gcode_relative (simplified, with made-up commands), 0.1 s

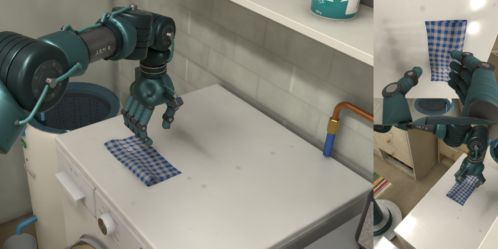R 704 -285 943, 2 -1 -100, -70 71 -2, 52, tips 0 -36 145, 35 34 147, 12 34 147, -12 34 147, -35 34 147. Camera -293 -481 1612, 83 10 -54, 15 -99 5

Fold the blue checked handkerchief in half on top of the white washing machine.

G91 G1 X-11.1 Y2.9 Z10.6 A0.2 B0.1 C0.0 S53.0
